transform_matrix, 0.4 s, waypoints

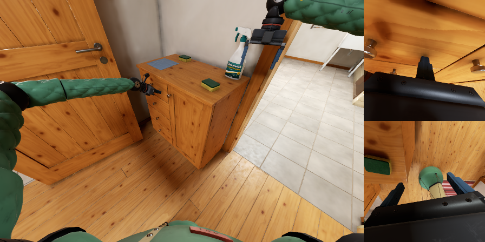R 706 -318 1029, -20 8 -98, -44 -90 2, 110. L 966 189 730, 53 -62 -58, -75 -66 3, 0. Camera 144 1 1222, 72 1 -70, 2 -100 0
right matrix: 0.874 -0.444 -0.197 0.706 -0.437 -0.896 0.081 -0.318 -0.212 0.015 -0.977 1.029; gripper: 0.110
left matrix: 0.400 -0.748 0.530 0.966 -0.415 -0.663 -0.623 0.189 0.817 0.029 -0.576 0.730; gripper: 0.000

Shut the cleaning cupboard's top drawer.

right matrix: 0.874 -0.444 -0.197 0.706 -0.437 -0.896 0.080 -0.319 -0.212 0.016 -0.977 1.029
left matrix: 0.400 -0.748 0.529 0.937 -0.415 -0.663 -0.624 0.218 0.818 0.030 -0.575 0.738; gripper: 0.033
